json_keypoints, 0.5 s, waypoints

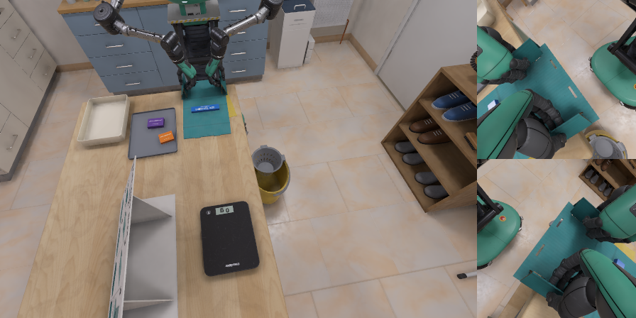R 432 -82 924, 0 -43 -90, 0 90 -43, 10, tips 16 35 123, 21 59 124, 5 60 123, -12 58 121, -28 61 109. L 432 98 923, 0 42 -91, 0 91 42, 10, tips 15 -35 123, 21 -59 124, 4 -60 123, -13 -60 122, -28 -61 110. Base. Camera 1391 65 1657, -55 6 -83, 14 99 -2
{"right": {"points": [431.4, -30.9, 1032.1, 431.9, -95.9, 930.1, 432.1, -69.0, 917.3], "thumb": [15.6, 34.5, 122.9], "index": [21.3, 58.9, 124.2], "middle": [4.6, 59.6, 122.9], "ring": [-11.8, 58.5, 120.7], "little": [-27.8, 60.8, 109.1]}, "left": {"points": [431.3, 47.1, 1031.5, 431.7, 111.4, 929.1, 431.6, 84.3, 916.4], "thumb": [15.0, -34.5, 123.2], "index": [21.2, -58.8, 124.2], "middle": [3.9, -60.0, 123.2], "ring": [-12.5, -59.6, 121.7], "little": [-27.8, -61.0, 109.5]}, "base": [0.0, 0.0, 0.000]}

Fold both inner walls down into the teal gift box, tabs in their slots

{"right": {"points": [432.0, -31.0, 1029.2, 432.3, -100.0, 929.2, 432.4, -64.7, 912.4], "thumb": [15.5, 28.9, 122.2], "index": [21.4, 64.2, 124.2], "middle": [4.6, 64.8, 122.9], "ring": [-11.8, 64.6, 120.7], "little": [-27.8, 66.7, 109.1]}, "left": {"points": [431.4, 45.4, 1030.4, 431.5, 113.5, 929.7, 431.3, 78.2, 913.3], "thumb": [14.8, -29.4, 123.7], "index": [21.4, -63.7, 124.4], "middle": [3.9, -65.4, 123.5], "ring": [-12.5, -64.7, 121.7], "little": [-27.9, -66.9, 109.5]}}
